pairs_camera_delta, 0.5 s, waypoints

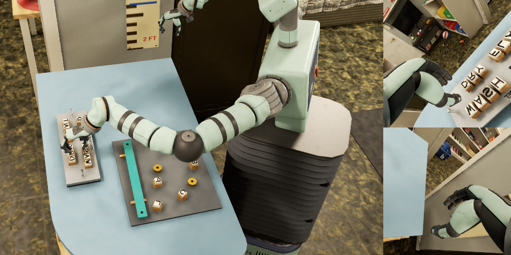R -88 -387 1951, -7 69 72, -95 -27 17, 47, tips 12 10 104, 17 70 105, 4 69 105. L -373 67 1571, -8 69 72, 98 -10 20, 32, tips 13 -17 105, 18 -62 105, 3 -62 105. Base. Camera 1308, 8 -69 -72

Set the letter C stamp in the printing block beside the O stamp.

R: position x=+1 y=+0 z=-1 grip=-1 thumb thumb_x=+0 thumb_y=+0 thumb_z=+0 index index_x=+0 index_y=-1 index_z=+0 middle middle_x=+0 middle_y=+0 middle_z=+0 | L: position x=+35 y=+7 z=-9 rotation rx=-1.3 ry=+10.0 rz=+10.5 grip=+2 thumb thumb_x=+0 thumb_y=+1 thumb_z=+0 index index_x=-1 index_y=-1 index_z=+0 middle middle_x=+0 middle_y=-1 middle_z=+0 | base forward=+0 left=+0 turn_left=+0.0
